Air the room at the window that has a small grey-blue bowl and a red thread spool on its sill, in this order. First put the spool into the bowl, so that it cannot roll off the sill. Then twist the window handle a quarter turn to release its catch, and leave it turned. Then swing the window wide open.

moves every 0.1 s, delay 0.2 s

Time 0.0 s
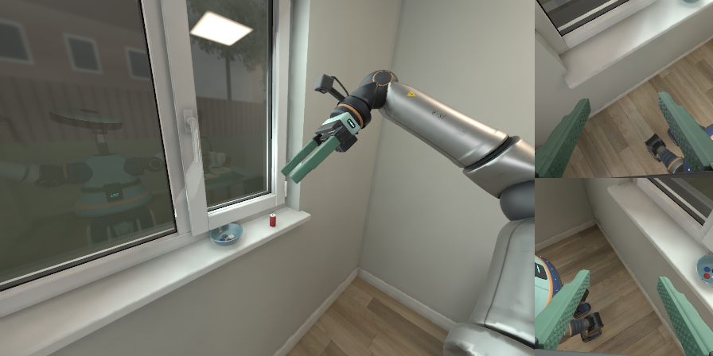C516 R511523338428568483490513599080e595524308 L401518257494581558598495518080e390526181

hold
R501505501501500500500
R503512503503500499500
R506523506508499499500
R509536511513498498500
R510542515516498496500
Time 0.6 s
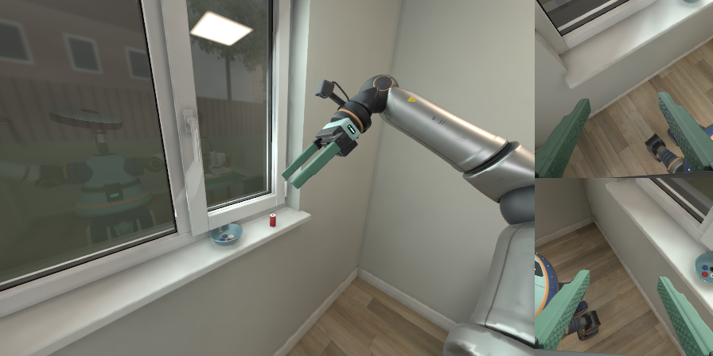C516 R512527339429569486490510599080e596526308 L401518257494581558598494518080e390526181

R509542518518498494500
R506539520518497494500
R504536521517496493500
R503534524517496492500
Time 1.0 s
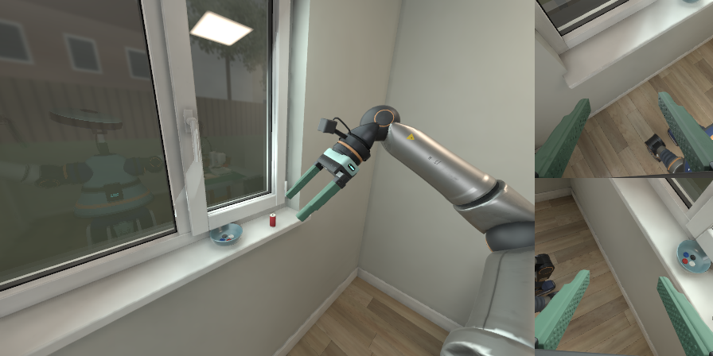C516 R515545346434575501486486598080e601542312 L401518257494581558598494518080e390526181

R502532526517496491500e486536520
R501530527516496490500e492518511
R501528527516496489500e499502502
R499524528515496489500e508479489
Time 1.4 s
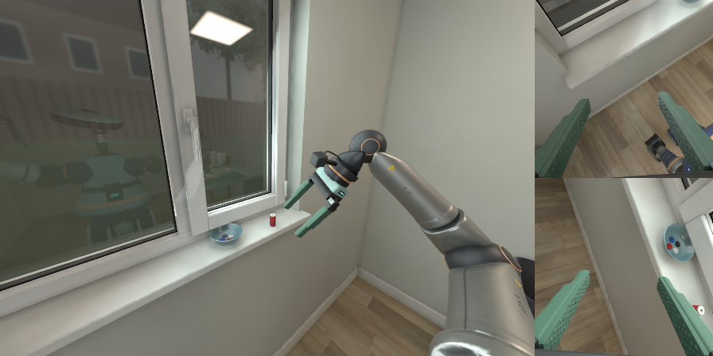C516 R516558356442580517477464590080e597559321 L401518257494581558598494518080e390525181

R497523530515495488500e511454483
R497520531514495487500
R495518530513495487500
R494516531513495487500
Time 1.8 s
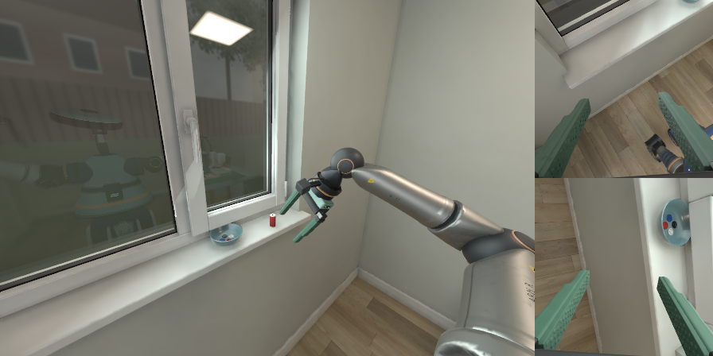C516 R516570369455584531463451579080e599551317 L401518257494581558598495518080e390525181

R494514531512495487500
R493513531511495486500
R492512531510495485500
R492510531510495484500
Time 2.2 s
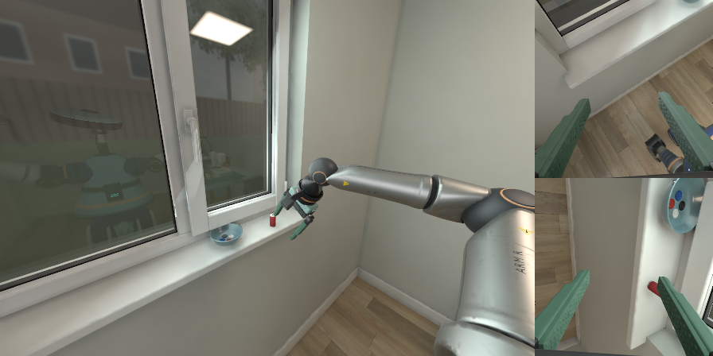C516 R514577382470585543446448566080e593533317 L401518257494581558598495518080e390526181

R492509531509495484500
R492508531507494484500
R492507531506495484500e462492515
R491506530506495483500e460496515
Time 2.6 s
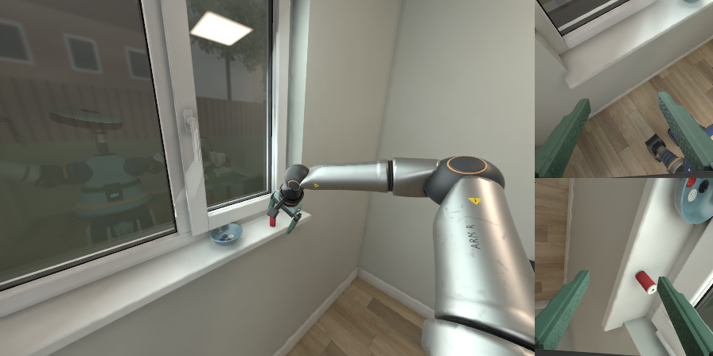C516 R511582396487584552429455555080e578521322 L401518257494581558598495518080e390525181

R491506529505495482500e459500514
R492504529504495482500e461507516
R492504529503495483500e464514517
R493503528502496483500e463515514
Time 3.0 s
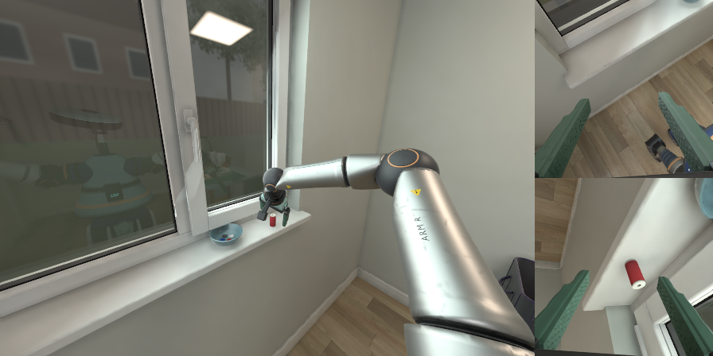C516 R508584409505582558415473546080e560519329 L401518257494581558598495518080e390525181

R493502525501497484500e462516511
R493500519501497487500e470515508
R496500513500498492500e481512505
R499500507500499496500e490507503
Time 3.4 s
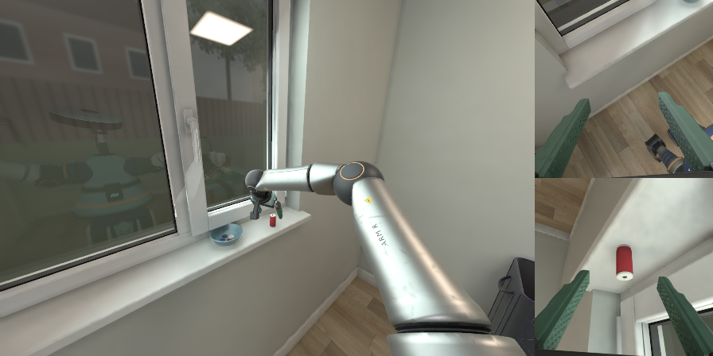C516 R505586420522577559409494540080e544526335 L401518257494581558598495518080e390526181

hold
hold
hold
R501501501
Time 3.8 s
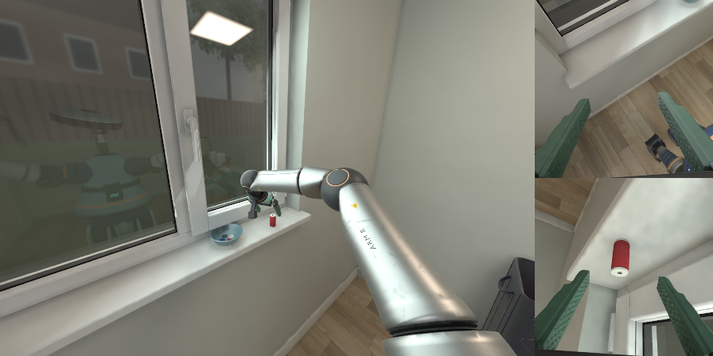C516 R504585423525576560408500539080e538529337 L401518257494581558598495518080e390526181

R504507502500497500500
R507513504500493500476
R508519509500490500500
R508524514500489500472
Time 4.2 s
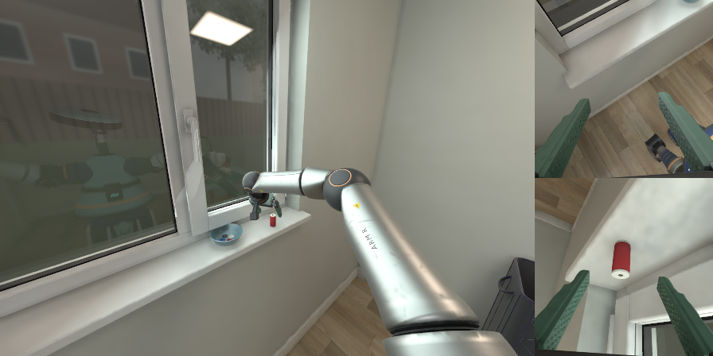C516 R506588424523576560407500536080e540529337 L401518257494581558598494518080e390526181

R507524515500492500500
R505519514501495500500
R502512510
R501507506
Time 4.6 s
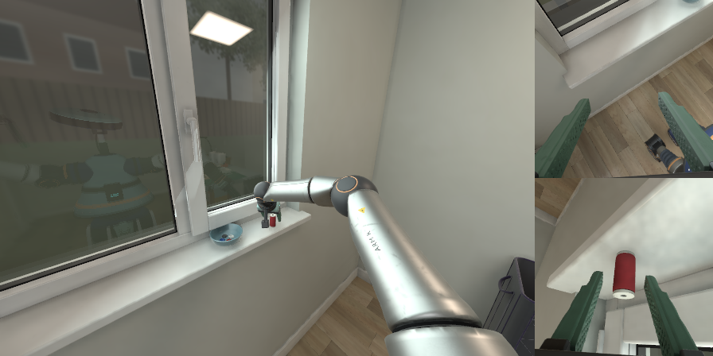C516 R509597429515576563403500524048e545534339 L401518257494581558598495518080e390526181

R500503503
hold
hold
R500500500500500500460
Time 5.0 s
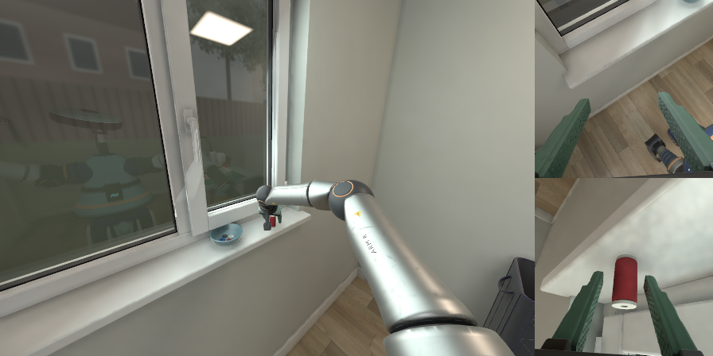C516 R509600432514576564403500522048e544536340 L401518257494581558598495518080e390526181

R500500500500500500460
R500500500500500500460
R500500500500500500464
hold
hold
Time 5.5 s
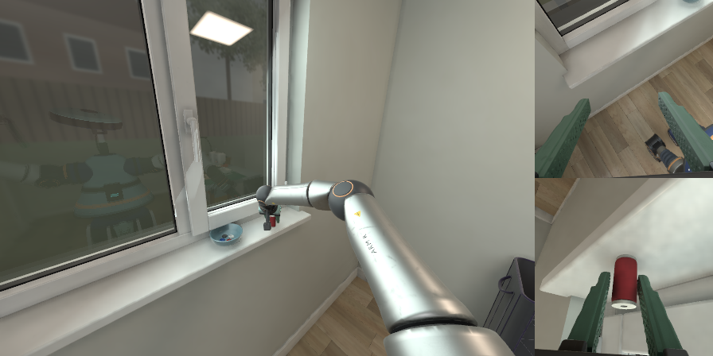C516 R509600432514576564403500522027e544536340 L401518257494581558598495518080e390526181

hold
hold
R502494497
R505487493499501501500
R507480489498503504500
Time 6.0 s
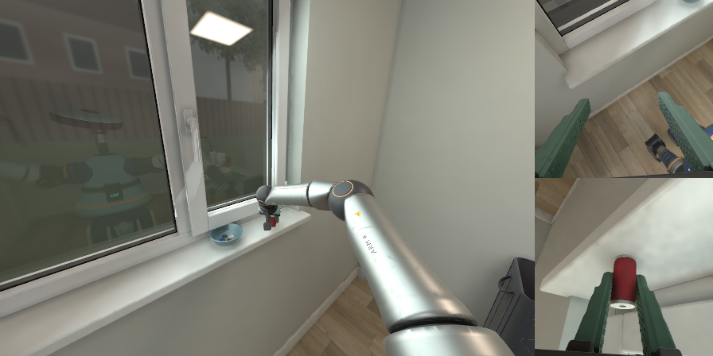C516 R509600431514576564403500522025e544536340 L401518257494581558598495518080e390526181

R507478486497505507500
R505480486496508511500
R503483487495510514500
R502485487495510514500
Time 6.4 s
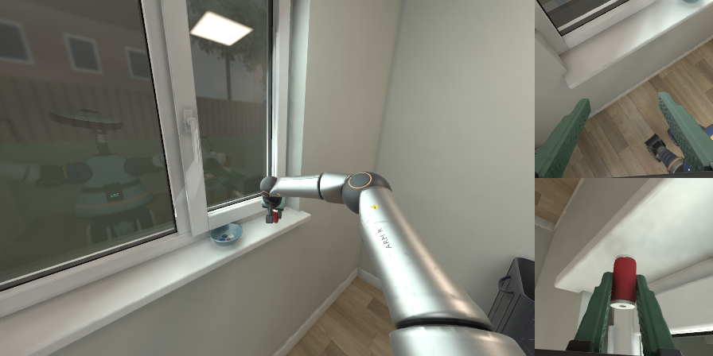C516 R512591426512579561404493528025e550532338 L401518257494581558598495518080e390526181

R501486486494510514500
R498486485494511514500e514500497
R496487485494511514500e513500497
R494488485494511514500
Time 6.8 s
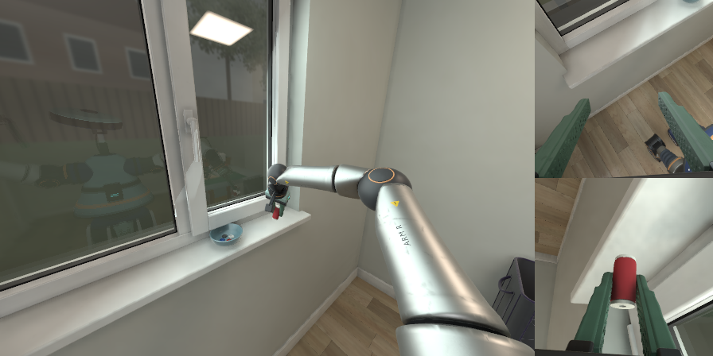C516 R512585420503585553413476543025e557529335 L401518257494581558598494518080e390526181

R492489484494510514500
R489492484494510514500
R486494485494511514500
R484497486494511514500
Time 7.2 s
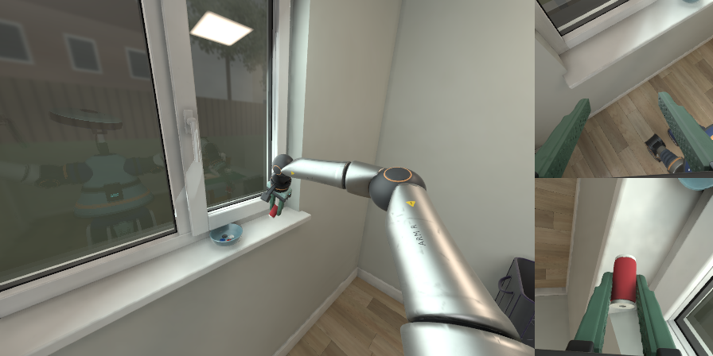C516 R509580413492588546428463559025e562528334 L401518257494581558598495518080e390526181

R483499487494511514500
R481501488493510514500
R480502489493510514500
R480503492493511513500
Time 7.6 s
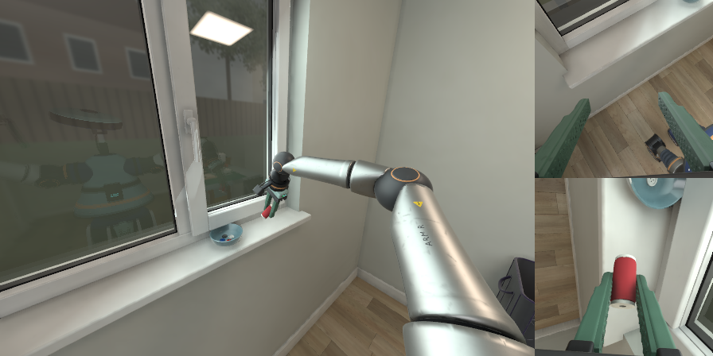C516 R502579408481589541448456573025e564528333 L401518257494581558598495518080e390526181

R480504493493511514500
R479505494493510514500
R480506495493510513500
R479506496493510513500
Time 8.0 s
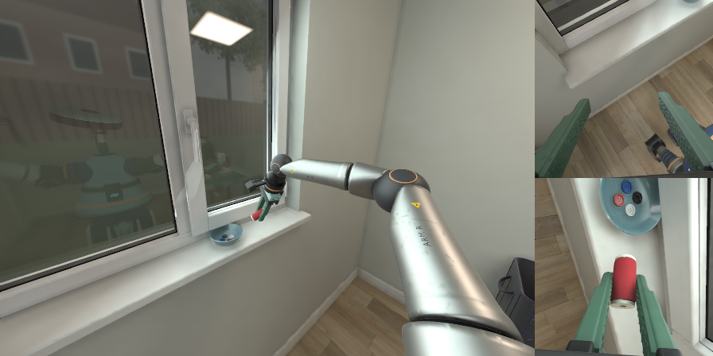C516 R493580404469588535470456584025e564529334 L401518257494581558598494518080e390526181

R478505497492511514500
R479505499492511514500e498509504
R480506500493510513500e497510505
R480506501493510513500
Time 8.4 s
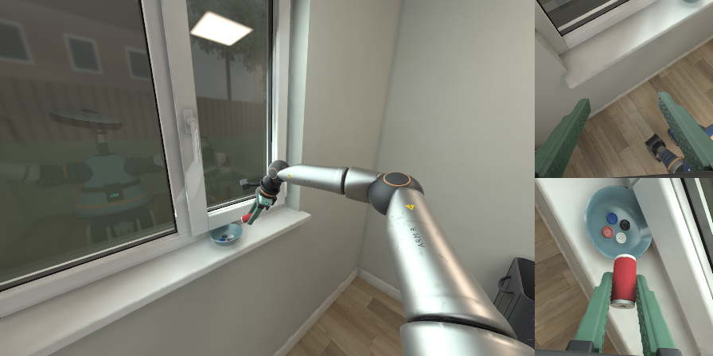C516 R484583403457584532493462592025e563531335 L401518257494581558598495518080e390526181

R479505501492510513500
R480505502492510514500e494503503
R480506503492510514500e494502502
R480505504492510513500
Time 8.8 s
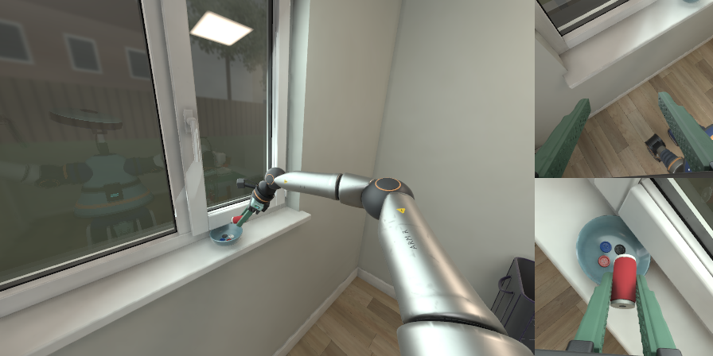C516 R475585403445578530514474595025e561535337 L401518257494581558598495518080e390525181

R481505504492510513500
R482504505492509512500e492505503
R485504505493508511500e491503503
R489503504495506508500e495504502
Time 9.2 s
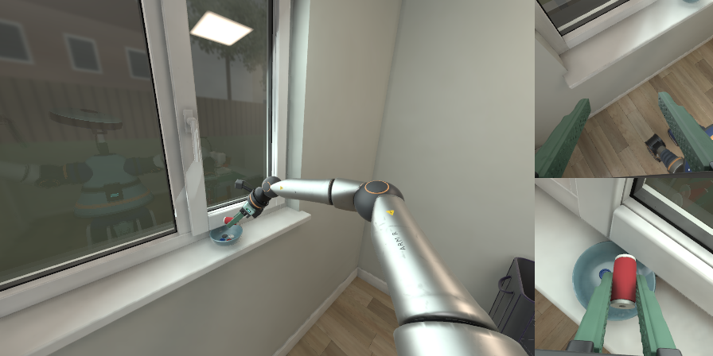C516 R466588405435570530532490594025e557537338 L401518257494581558598495518080e390525181

R493502502497504505500
R497500501
R499500500
hold
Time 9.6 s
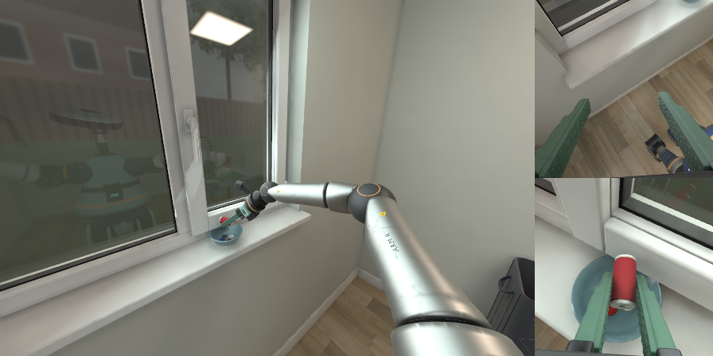C516 R462589406430565531540500591025e555538339 L401518257494581558598495518080e390525181

hold
R499506498
R498513496
R498520496
R499523498e498504501
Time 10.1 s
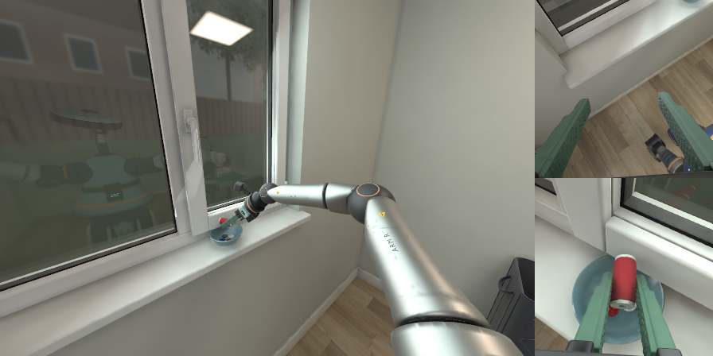C516 R461590406430565530540500592025e555538340 L401518257494581558598495518080e390525181

R500521500
R500517500
R500511500
R500507500500500500523
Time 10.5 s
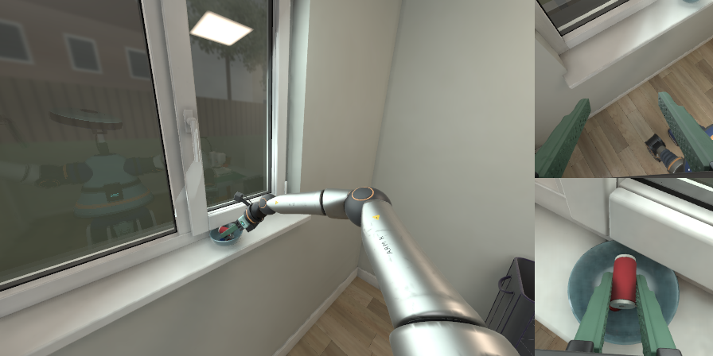C516 R461599405430565530540500592025e554541340 L401518257494581558598495518080e390526181

hold
hold
hold
hold
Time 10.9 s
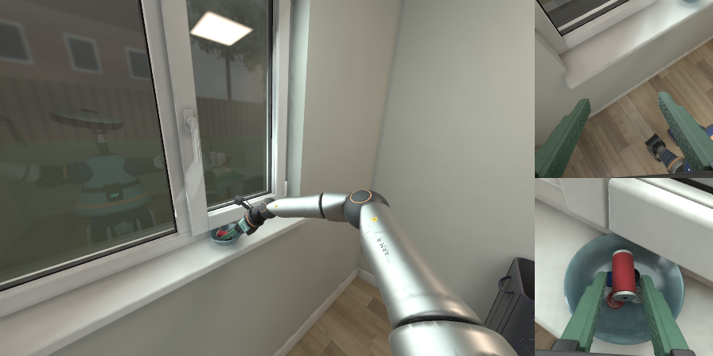C516 R461602405430565531540500592044e553542341 L401518257494581558598495518080e390526181

hold
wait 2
R503494499500500500504
R505486497
R509474494
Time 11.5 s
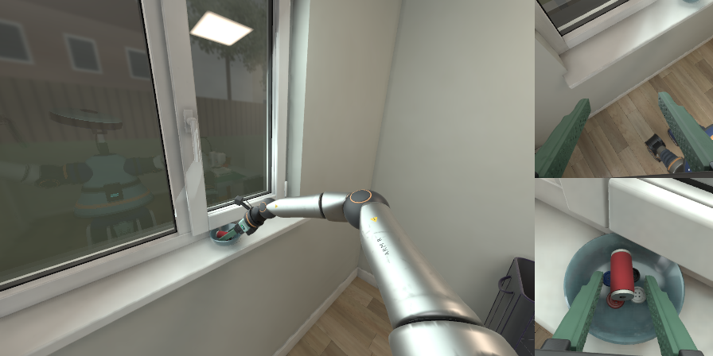C516 R461602405430565530540500592048e553542341 L401518257494581558598495518080e390526181

R511463491
R512455488500501500500
R511452487501502500505
R509452486501504501500
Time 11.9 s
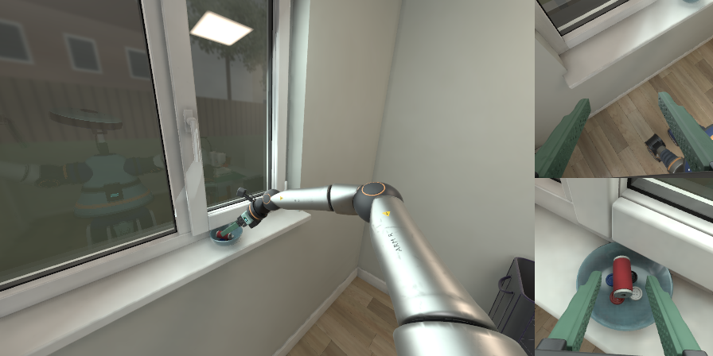C516 R465591402430565531540500592052e558536338 L401518257494581558598495518080e390526181

R507452485502505501503
R504451484503506502500
R502451484503507502503
R500451483503508503500
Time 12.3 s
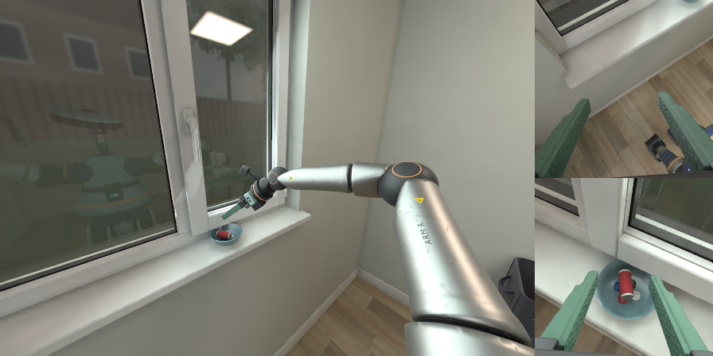C516 R469570396431563536545498589060e565524330 L401518257494581558598495518080e390526181

R498452484504509504503e502473475
R495451484505509505500e502479479
R493451484505509505504e500484482
R491450485505510506500e498486485
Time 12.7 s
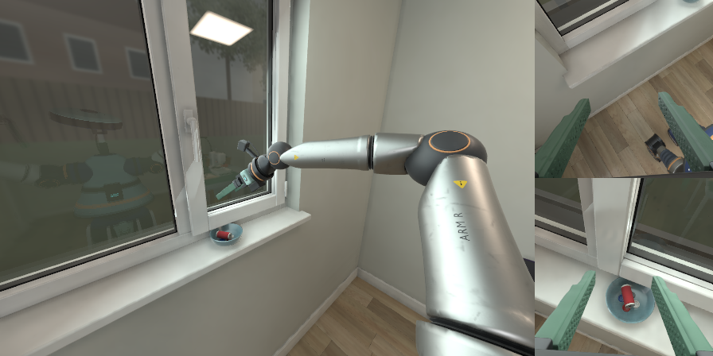C516 R469549390434558548556496583066e567511319 L401518257494581558598494518080e390526181

R488451486505510507504e495489489
R484451490506509509500e490491493
R481452495506508510505e486493497
R478459501506507510500e481496503
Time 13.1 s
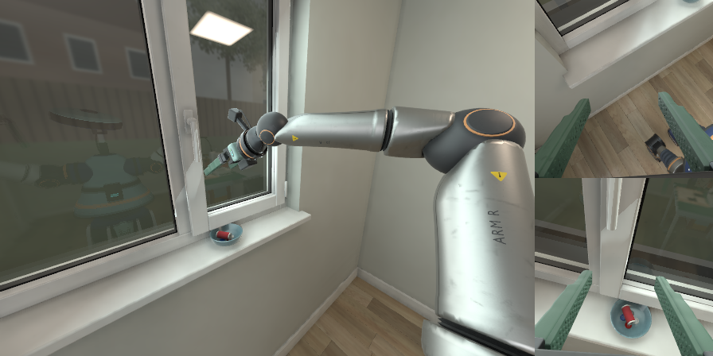C516 R465528383437547561568495573074e566504313 L401518257494581558598495518080e390526181

R478467507506506509500e479499507
R483479510504504507500e482501507
R489489509503503505500e488501505
R495495505e495501502
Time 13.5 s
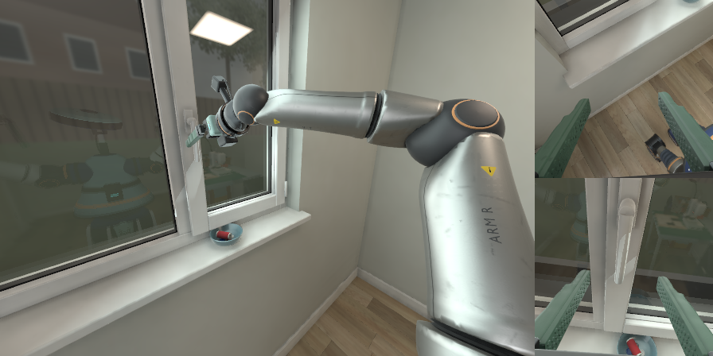C516 R456509383439532572576498565079e558502314 L401518257494581558598495518080e390526181

hold
hold
hold
R499506503e500504506
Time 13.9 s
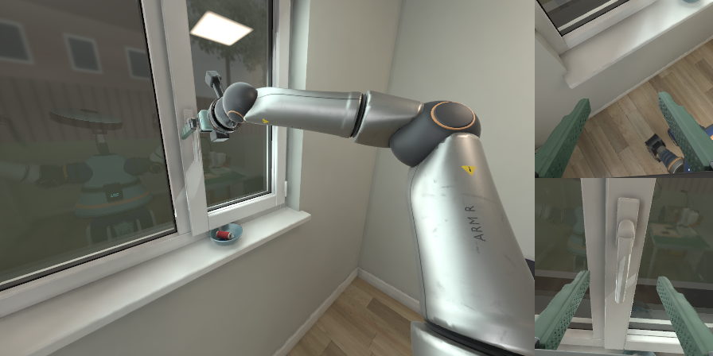C516 R453506386440528575578500563079e555503315 L400518257494581558598495518080e390526181

R496513505500500500484e499509512
R491520510e495514517
R488523514500500500469e491518520
R486521516e488518519
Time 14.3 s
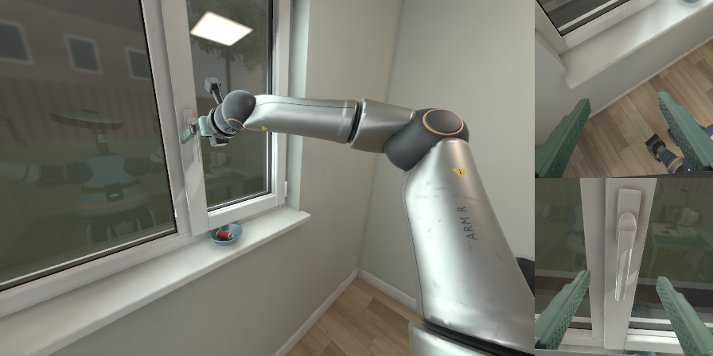C516 R452510387440528575578500563074e554505317 L401518257494581558598495518080e390526181

R486517516500500500482e487516517
R487512515e486515515
R489509514e487513512
R492506510e491508507
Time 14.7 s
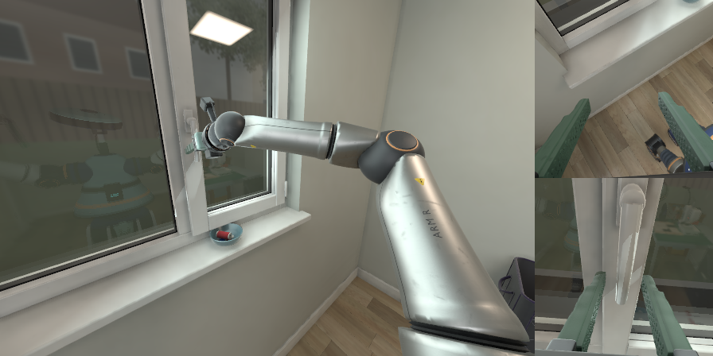C516 R446518394440528575578500563042e550512325 L401518257494581558598495518080e390526181

R495502506
R498500502
R499500500
R499501500500500500460
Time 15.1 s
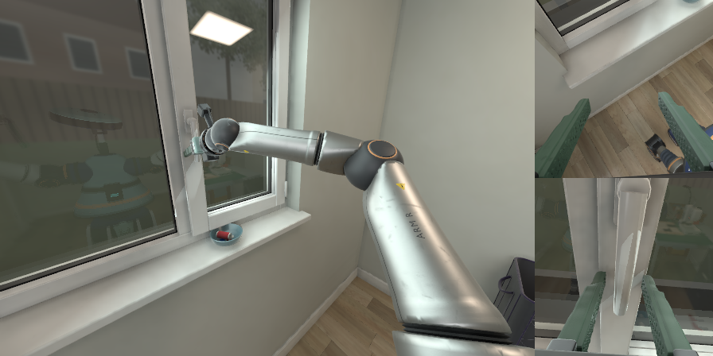C516 R443520398440528575578500563042e545516329 L401518257494581558598495518080e390526181

R500500500500500500460
R500500500500500500462
hold
hold
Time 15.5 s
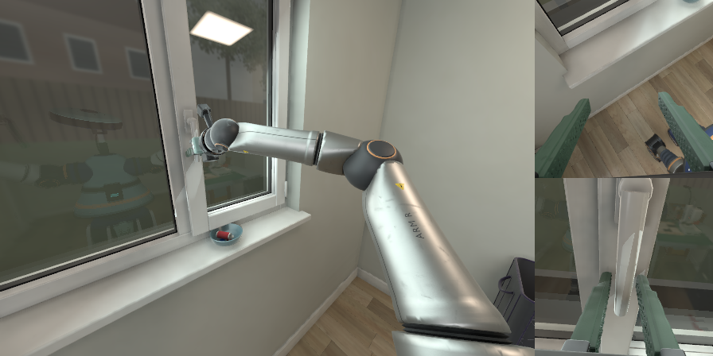C516 R443520398440528575578500563024e545516329 L401518257494581558598495518080e390526181

hold
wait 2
R504500504502500497500
R509499507505500494500
R516498513510500488500
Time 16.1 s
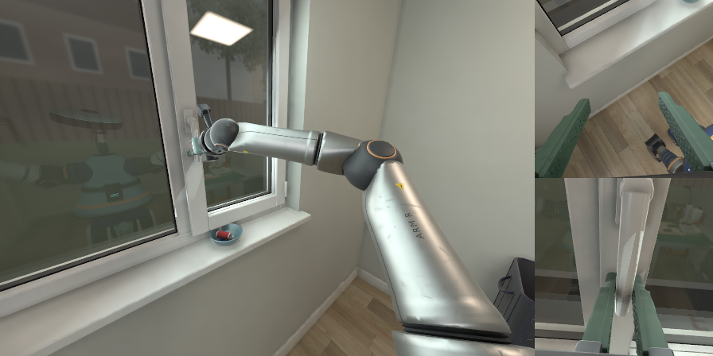C516 R443520398440528575578500563017e545516329 L401518257494581558598494518080e390526181

R523496519514501484500
R528493524515502483500e507504502
R530490526515503483500e507506504
R530487526515503483500
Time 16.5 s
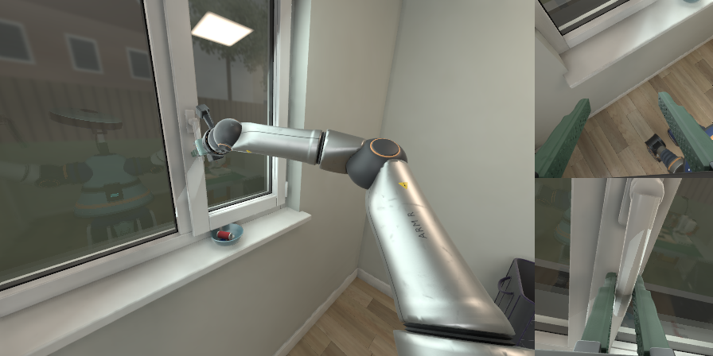C516 R446520400442527577575481564018e547515329 L401518257494581558598494518080e391526182

R528484524515503484500
R526482521515503485500
R524480520515503486500e503500499
R522478519515502486500e503503502
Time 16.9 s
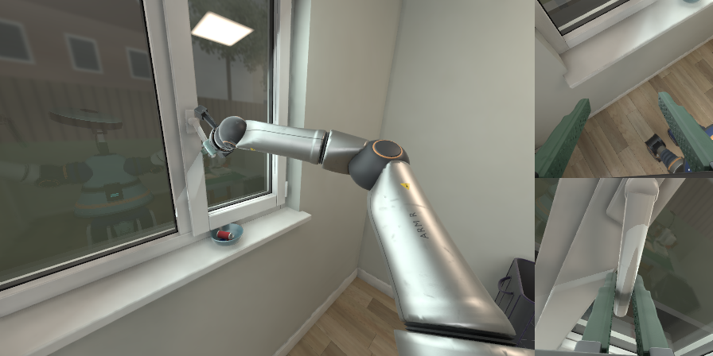C516 R452518405448526581566452558017e548515329 L401518257494581558598494518080e391525182

R521476518515502486500e502500500
R520475516516502486500e501496498
R518473515516502486500e500495496
R516471514516502486500e500499499
